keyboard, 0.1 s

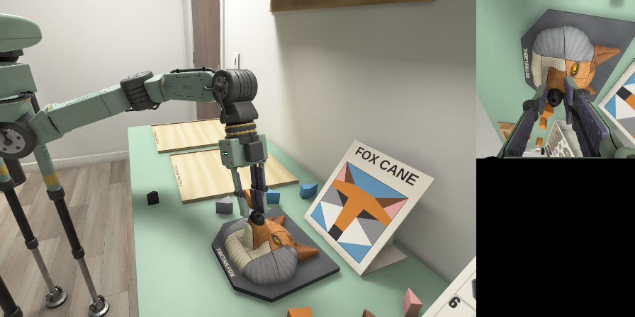R 35 338 453, 16 94 -31, 84 3 54, 26. Base. Camera 1311, 1 45 89, 100 -2 0

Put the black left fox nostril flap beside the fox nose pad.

> z11
